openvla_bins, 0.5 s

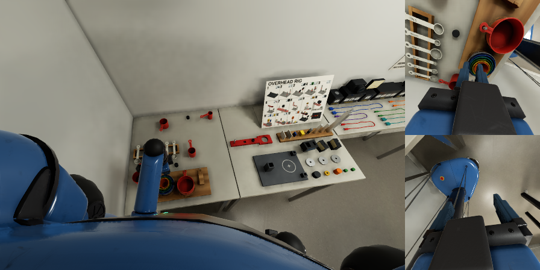R 230 420 626, 0 53 85, 98 18 -11, 94. L -176 170 793, 0 54 84, 32 80 -51, 19. Base. Head 12 58. Camera 898, 0 -53 -85

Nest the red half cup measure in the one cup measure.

128 128 128 128 128 128 255 84 122 131 130 88 66 51 128 128 128 128 128
